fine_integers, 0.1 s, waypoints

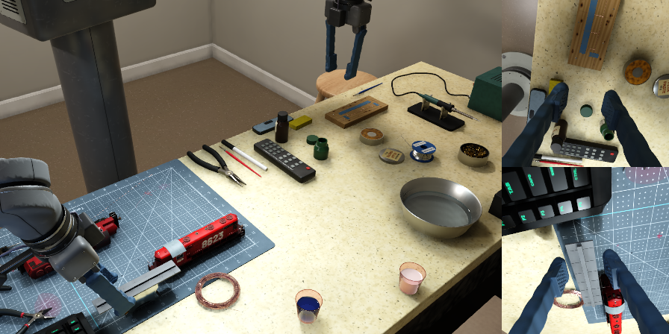R 557 -368 58, 7 34 -94, -98 21 0, 44. L 503 362 155, 0 0 -100, 99 -16 0, 43. Camera 1032 -616 648, -52 63 -58, 77 64 0
55737,-36779,5751,-17881,22225,3185,4405,50260,36214,15531,23876,20394,60,4254

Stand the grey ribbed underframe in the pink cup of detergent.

55796,-36403,4772,-17932,22166,3140,4405,50270,36193,15518,23817,20502,66,4254
